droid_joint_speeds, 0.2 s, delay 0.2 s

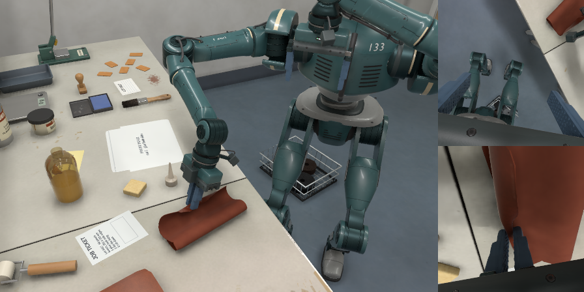R joints 92 52 -107 97 -111 70 -97, 535 -303 779, 29 -16 -94, 52 85 2, 9. L joints 115 1 -72 83 -66 110 -90, 346 -65 1093, 0 0 -100, 0 -100 0, 110. Torso joints 280. Camera 1182 9 1508, -75 -28 -60, -35 94 1

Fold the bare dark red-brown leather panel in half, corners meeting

[0.00, 0.00, 0.00, 0.00, 0.00, 0.00, 0.00, 0.73, 0.00, 0.00, 0.00, 0.00, 0.00, 0.00, 0.00, 0.00, 0.000]
